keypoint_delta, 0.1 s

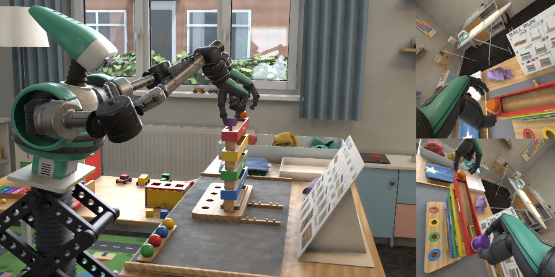R 74 225 1498, 0 100 0, 81 0 59, 13, tips 14 26 124, 15 64 125, 7 45 63, -10 43 56, -22 42 51. L 126 216 1772, 0 100 0, -99 0 -11, 55, tips 15 -12 124, 24 -82 126, 6 -82 125, -10 -41 66, -21 -39 60. Base. Camera 549, 0 19 98, 100 -1 0

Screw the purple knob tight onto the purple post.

R500501500510500508489500493t500508499i501493498m500500500r500500500l500500500 L499506500511499500491499498t500495500i500504500m500503499r500500499l500500500 B500500500
